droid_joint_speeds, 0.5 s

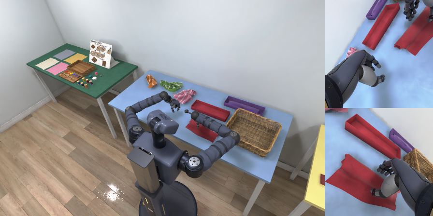R joints 88 22 -90 104 53 -89 90, 547 -25 65, -3 1 -100, 99 -13 -3, 56, tips 15 11 124, 21 82 125, 4 82 125, -12 83 122, -28 85 110. L joints 69 54 -56 107 72 -79 19, 548 224 108, -8 4 -100, -88 47 9, 12, tips 15 -28 125, 15 -66 125, 6 -43 74, -10 -40 66, -22 -39 59. Torso joints 576. Base. Camera -466 -513 1336, 55 48 -69, 58 -81 -10

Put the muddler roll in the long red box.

[-0.02, 0.00, -0.02, -0.08, -0.07, 0.07, -0.06, 0.41, 0.000, 0.000, 0.000, 0.000, 0.000, 0.000, 0.000, 0.000, 0.000, 0.000, 0.000, 0.000, 0.000, 0.000, 0.000, 0.00, 0.00, 0.00, 0.00, 0.00, 0.00, 0.00, 0.87, 0.000, 0.000, 0.000, 0.000, 0.000, 0.000, 0.000, 0.000, 0.000, 0.000, 0.000, 0.000, 0.000, 0.000, 0.000, 0.000, 0.000, 0.000, 0.000]
